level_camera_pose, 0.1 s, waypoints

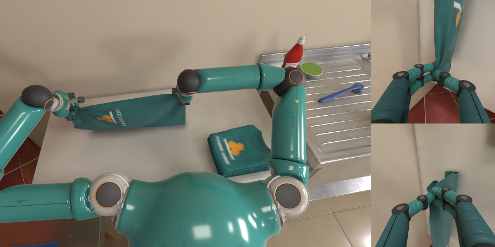R -12 618 610, -10 81 58, 13 59 -80, 0, tips 0 -6 142, 12 5 144, -12 7 145. L -425 617 541, -10 81 57, 13 58 -80, 0, tips 0 7 143, 12 -7 144, -12 -6 144. Base. Camera 842, 0 80 60, 100 0 0
R497654403490581558513559420000t500500500i500500500m500500500 L394654385490581557513558420000t500500500i500500500m500500500 B500500500

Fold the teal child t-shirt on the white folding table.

R497657400490581558513559421000t500518489i500486493m500483492 L394657383490581558513559420000t500480488i500515493m500515493 B501499500
